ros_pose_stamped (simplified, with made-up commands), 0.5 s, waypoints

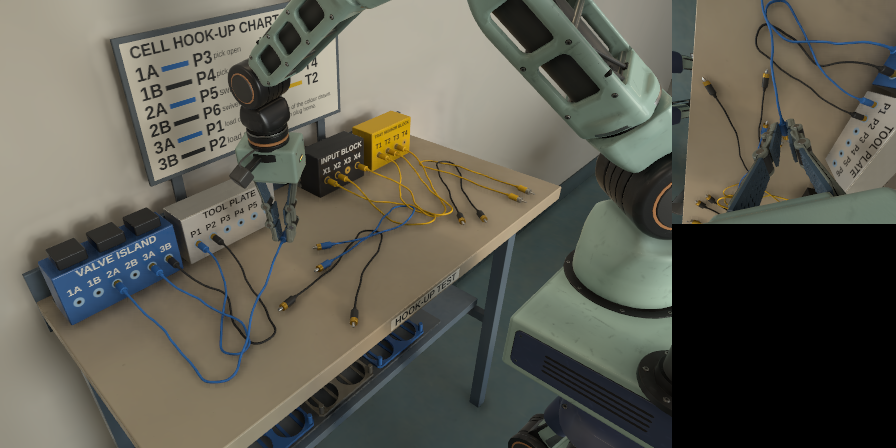R 528 172 115, 7 -9 -99, 82 57 1, 13. Base. Camera -90 613 620, 61 -56 -55, -69 -72 -4
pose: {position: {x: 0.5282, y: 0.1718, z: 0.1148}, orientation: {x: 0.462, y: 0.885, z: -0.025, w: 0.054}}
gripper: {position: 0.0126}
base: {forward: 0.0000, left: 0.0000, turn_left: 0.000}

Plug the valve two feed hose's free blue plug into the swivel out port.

pose: {position: {x: 0.6016, y: 0.1350, z: 0.1252}, orientation: {x: 0.136, y: 0.989, z: -0.006, w: 0.058}}
gripper: {position: 0.0000}
base: {forward: 0.0002, left: 0.0000, turn_left: -0.001}
